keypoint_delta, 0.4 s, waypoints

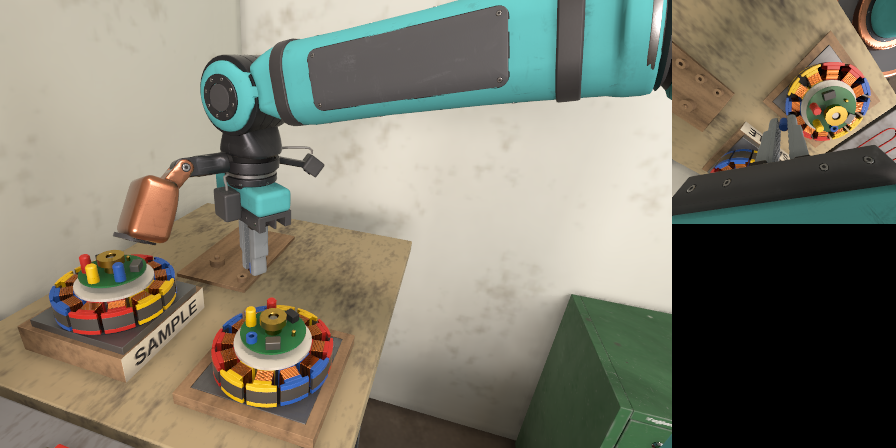R -96 281 471, 0 100 1, 65 0 -76, 12. Base. Camera 408, 3 42 91, 100 -6 0

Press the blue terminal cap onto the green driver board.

R513502419508500489492499507 B500500500
